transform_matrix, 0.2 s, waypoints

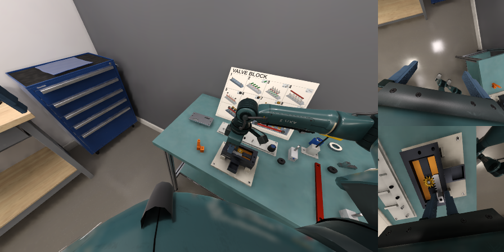R 395 -255 932, 0 0 -100, -75 67 0, 20. L 403 400 1210, 24 8 -97, 34 -94 0, 110. Base. Head -10 45. Camera 109 -14 1393, 70 -12 -71, -17 -98 0
right matrix: -0.667 -0.745 0.000 0.395 -0.745 0.667 -0.002 -0.255 0.002 -0.001 -1.000 0.932; gripper: 0.020
left matrix: 0.909 0.340 0.242 0.403 0.329 -0.941 0.084 0.400 0.257 0.003 -0.966 1.210; gripper: 0.110
base: 0.000 0.000 0.000
head: -0.176 0.785

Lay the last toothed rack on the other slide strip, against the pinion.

right matrix: -0.667 -0.745 -0.001 0.393 -0.745 0.667 -0.002 -0.254 0.002 -0.001 -1.000 0.939
